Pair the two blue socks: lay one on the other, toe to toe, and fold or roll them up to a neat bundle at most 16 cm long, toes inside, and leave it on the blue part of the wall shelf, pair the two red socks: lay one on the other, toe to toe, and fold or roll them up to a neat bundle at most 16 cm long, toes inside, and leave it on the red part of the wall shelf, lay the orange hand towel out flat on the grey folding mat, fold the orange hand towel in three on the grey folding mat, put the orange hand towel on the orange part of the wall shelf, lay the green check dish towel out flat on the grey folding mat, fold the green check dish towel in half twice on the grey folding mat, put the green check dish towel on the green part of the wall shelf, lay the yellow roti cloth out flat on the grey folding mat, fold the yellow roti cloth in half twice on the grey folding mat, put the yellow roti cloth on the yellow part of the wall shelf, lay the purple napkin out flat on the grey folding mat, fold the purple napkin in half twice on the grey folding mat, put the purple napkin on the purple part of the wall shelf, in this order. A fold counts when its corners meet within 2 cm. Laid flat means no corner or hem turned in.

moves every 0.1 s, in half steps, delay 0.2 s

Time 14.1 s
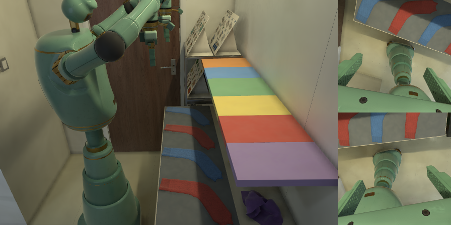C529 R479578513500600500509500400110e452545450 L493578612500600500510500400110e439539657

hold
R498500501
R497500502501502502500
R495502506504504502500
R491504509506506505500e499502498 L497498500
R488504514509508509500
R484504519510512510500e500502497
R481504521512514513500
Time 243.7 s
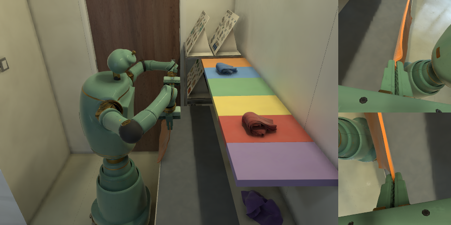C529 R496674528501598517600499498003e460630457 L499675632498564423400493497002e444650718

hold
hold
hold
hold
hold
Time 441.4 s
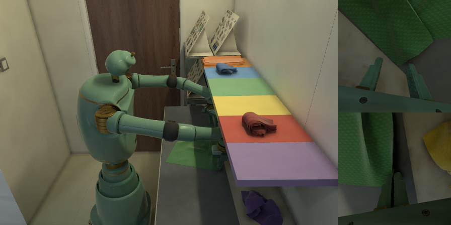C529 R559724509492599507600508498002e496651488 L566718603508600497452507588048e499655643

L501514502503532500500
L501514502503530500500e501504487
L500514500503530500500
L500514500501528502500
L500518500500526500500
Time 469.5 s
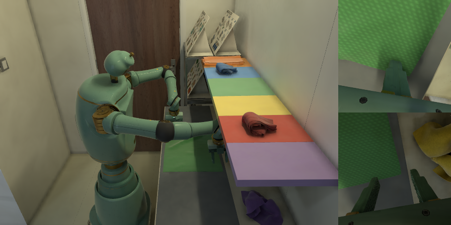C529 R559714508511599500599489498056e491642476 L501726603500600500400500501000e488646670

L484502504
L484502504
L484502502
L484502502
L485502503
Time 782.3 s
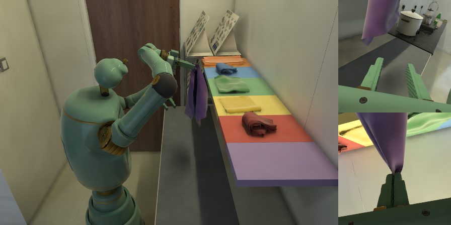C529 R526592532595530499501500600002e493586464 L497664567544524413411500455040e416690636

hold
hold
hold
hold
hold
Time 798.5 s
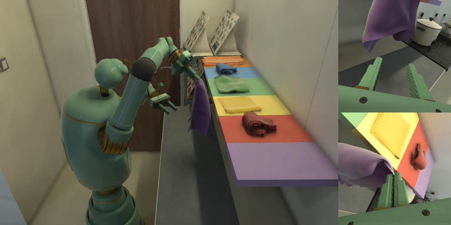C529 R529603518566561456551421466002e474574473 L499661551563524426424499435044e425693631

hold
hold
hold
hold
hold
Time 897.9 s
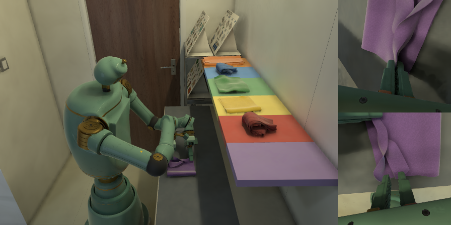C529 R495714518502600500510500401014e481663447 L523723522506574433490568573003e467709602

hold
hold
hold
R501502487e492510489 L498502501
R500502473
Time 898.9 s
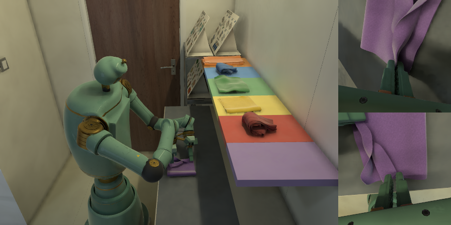C529 R496715509502600501510501401007e477665439 L523724522506573432490568573003e467709602

R501516477501500502500
R503522483 L499504498
R502528489502500499500
R501528494
R500524497
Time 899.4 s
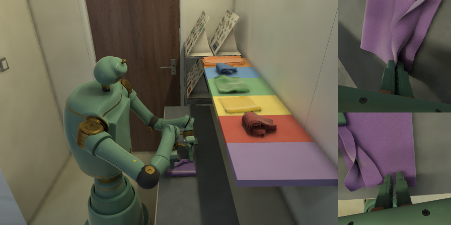C529 R496721504501600502510502401007e473669434 L523724522506573432490568573003e467709602

R502514499e494516502
hold
hold
hold
hold
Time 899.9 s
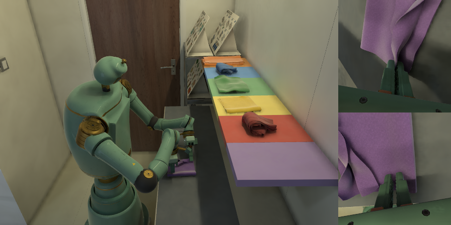C529 R497724504501600502510502401007e472672434 L523724522506573432490568573003e467709602

hold
R500502500 L500504500
R500504500
hold
R498502501
R498502501500500500506
R500502503
R499502506500500500507
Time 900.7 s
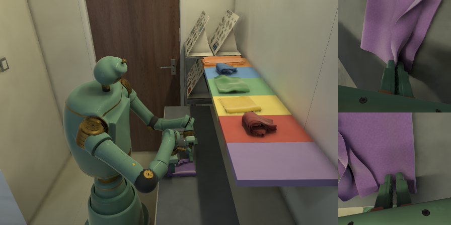C529 R497725504501600502510502401008e471673434 L523724522506573432490568573003e467709602

R499504508
R499504508500500500507 L498504501
R499502508
R500502507500500500507
R499502508
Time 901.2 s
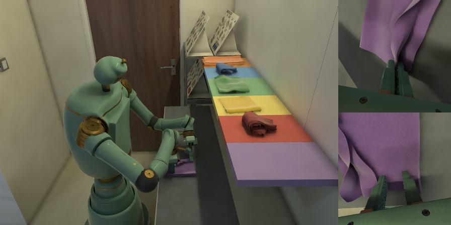C529 R496725506501600502510502401027e472673436 L523724522506573432490568573003e466709602

R499502508500500500507 L500504500
R499502508
R499502508501500502507
R499502508
R499502508502500499508
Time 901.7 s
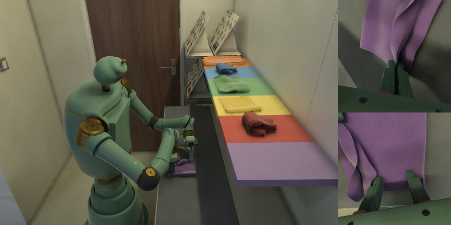C529 R496725508501600502511502401048e474673438 L523724522506573432490568573003e467709602

R499502508
R497502507500500500507
R499502508
R497502510501500502507
R497500510
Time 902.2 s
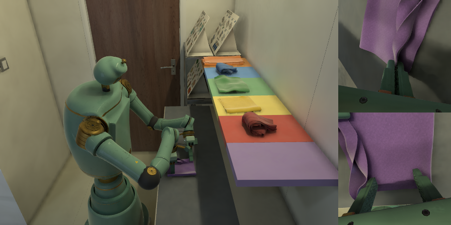C529 R496725510501600502511502401064e475673440 L523724522506573432490568573003e467709602

R499502508502500499507
R499502508
R499502508500500500507
R499502508
R499500508503500500507
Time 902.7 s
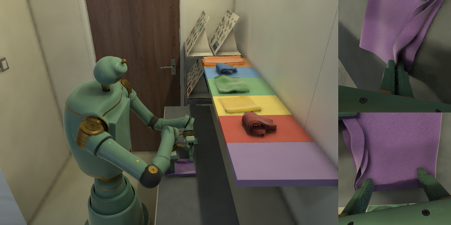C529 R495725512501600502511502401085e476673442 L523724522506573432490568573003e467709602

R499500508 L499504498
R499502508
R499504506499500498500 L500504500
R500504503497500500500
R498502501496500501500
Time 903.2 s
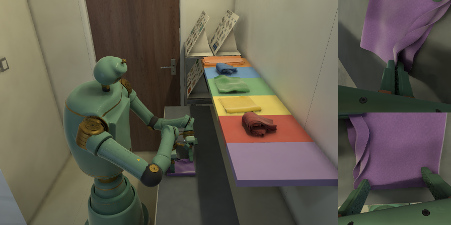C529 R495725514502600501511501401091e476673443 L523724522506573432490568573003e467709602

R498502501496500501500
hold
hold
hold
hold
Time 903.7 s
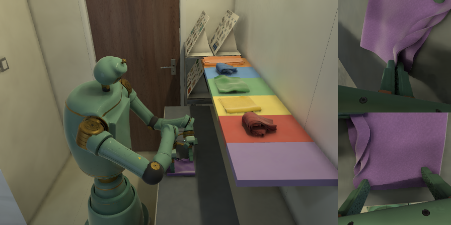C529 R495725514502600499510499401091e477672445 L523724522506573432490568573003e467709602

hold
R498490501
R498476501500498500494
R498470504
R496474508500500500494 L498504501
R496478515
R495480523500500500494
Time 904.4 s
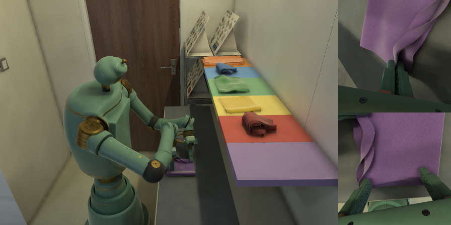C529 R495720515502600499511499401079e479668445 L523724522506573432490568573003e467709602

R494480529
R495484528500500500494
R497490517
R499496506501500502494
hold
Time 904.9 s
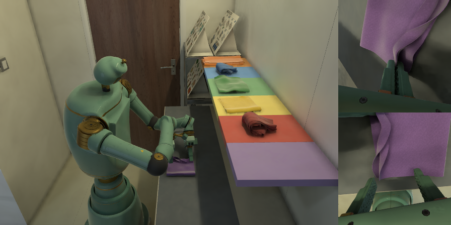C529 R494716522502600499511499401067e482664450 L523724522506573432490568573003e466709602

R500500500500500500500
R499500498500500500494 L500502500501500502514
R498500494 L500500503504500502504
R499500488500500500495 L499506508510500500494
R499500486 L499498506510500500500
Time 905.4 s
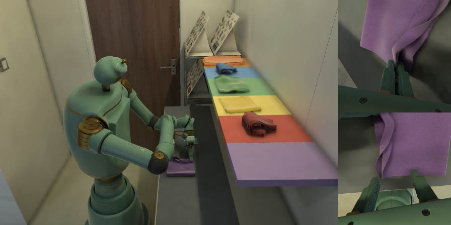C529 R493715521501600500511500401055e482664450 L523723522506573432490568573015e467709602

R498500484500500500495 L499496508511500502500
R499500481e494506485 L499496508517500503500
R498500480500500500495 L499498508524502502508
R498498477 L497500510527502503500
R499496478500500500495 L497500510527500503500
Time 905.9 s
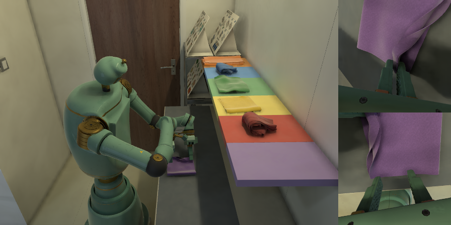C529 R493716517501600500511500401040e481665445 L523723524505582443489558581016e473705602

R499498481 L497500512527500503500
R500500483500500500495 L498500514527500503500
R503500483 L498502514528500505500
R503498483500500500495 L497502512525500504500
R501500484 L496502518521500502500
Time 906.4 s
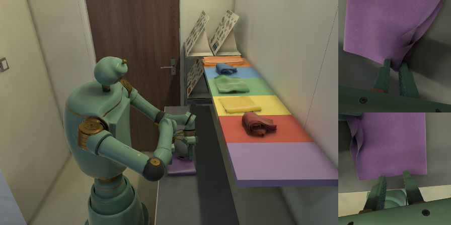C529 R494715511502600500511500401030e478664440 L522724527502595468488532594016e481698600

R502500489500500500495 L493500525516500501500e506490505
R503500490503500500500 L495498528511500502500
R503500490503500500496 L496498525508502501500
R506500491500500500500 L496490518506502501500
R507498493500500500496 L496478515503500500497
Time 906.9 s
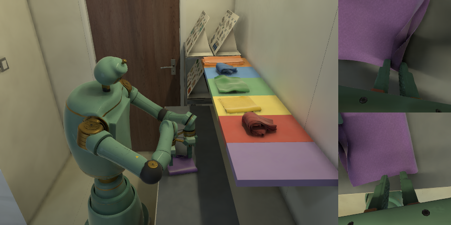C529 R494715508501600501511501401016e476665437 L521724533500598481487519597016e484694602

R506500495 L498474514501500502509
R506502495 L498476514500500500500
R506504495 L498478518
R509502499499500498497e498510504 L498476524498500501500
R512500499499500498506 L500476527497500500500
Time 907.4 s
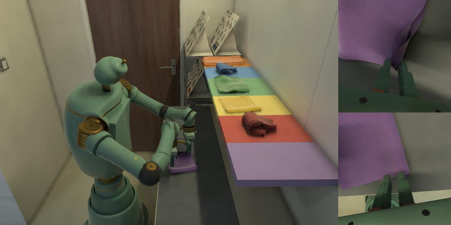C529 R497716506501600502511501401012e475665436 L521718538500598483488517598015e486690607

R513500501500500500507 L501478529497500500505
R513500501 L501478529496500501500
R510500500 L501480526
R504500499 L500488517
R502500499
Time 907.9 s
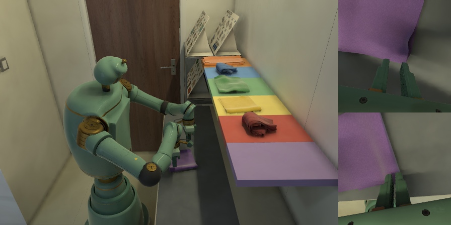C529 R500716506501600501511501401005e476666437 L521712545500598480488520597020e487687615

hold
hold
R489496523497500500507 L500500497503500500505
R481492546497500500515 L502502496506500501511
R479490557497500500500 L502506496507500500500
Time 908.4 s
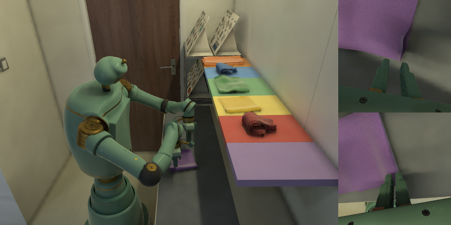C529 R500716508501600501511500401013e477666439 L521712546500598481488519597025e487686615

R479492560497500500509 L501508494510500500506
R481494566497500500500 L501508494510500500500
R480496568497500500509e525496569 L499508496510500500505
R483498566497500500500 L498510497510500500500
R484504563497500500507 L498510497508500501504
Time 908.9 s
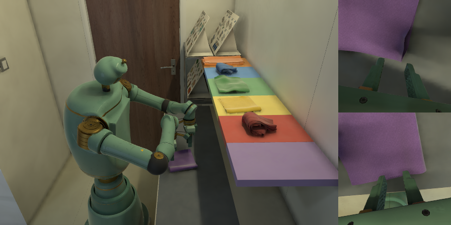C529 R494715525502600497511497401038e484663455 L522714545499599489488510599042e490684611

R484506560 L499510496508500501500e503500483
R487508554 L499510496508500501500
R493504532500500500500
L499500498
R498498501
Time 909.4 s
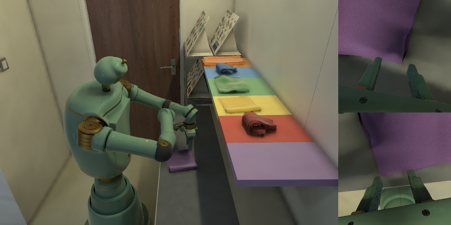C529 R491716540502600495511495401045e487662470 L522717544498600496488503599046e491683608

hold
R498500501 L498500501
R501508509 L498506511
R502514516 L500510520
R500516517 L500512520
